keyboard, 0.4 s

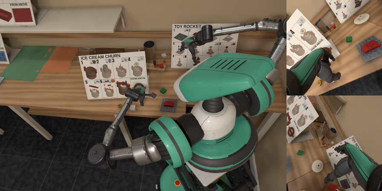R 156 802 868, 0 100 0, -50 0 87, 96, tips 15 -12 123, 21 106 124, 4 106 125, -13 107 122, -28 104 102. L -125 994 715, 0 100 0, -12 0 -99, 30, tips 15 -16 124, 15 -77 125, 6 -44 74, -10 -40 66, -21 -39 59. Base. Camera 1076, -10 79 60, 99 12 0

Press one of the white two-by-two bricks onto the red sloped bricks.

L> a60 f11 q1 x1
